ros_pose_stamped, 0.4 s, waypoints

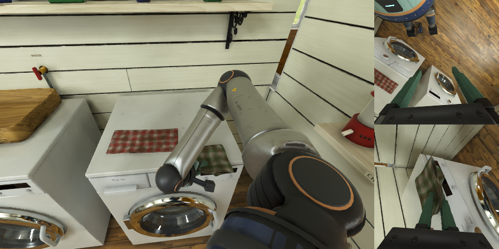R 276 -389 864, 4 -77 -64, -3 64 -77, 15. L 368 162 1182, 0 0 -100, 0 100 0, 80. Camera 93 -66 1361, 49 -60 -63, -78 -63 0
right_pose: {position: {x: 0.2761, y: -0.3887, z: 0.8635}, orientation: {x: -0.024, y: 0.905, z: -0.424, w: 0.009}}
right_gripper: {position: 0.0150}
left_pose: {position: {x: 0.3680, y: 0.1624, z: 1.1820}, orientation: {x: 0.001, y: -1.000, z: 0.000, w: 0.000}}
left_gripper: {position: 0.0800}

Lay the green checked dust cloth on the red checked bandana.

right_pose: {position: {x: 0.2770, y: -0.3859, z: 0.8820}, orientation: {x: -0.023, y: 0.907, z: -0.421, w: 0.011}}
right_gripper: {position: 0.0056}
left_pose: {position: {x: 0.3681, y: 0.1623, z: 1.1820}, orientation: {x: 0.000, y: -1.000, z: 0.000, w: 0.000}}
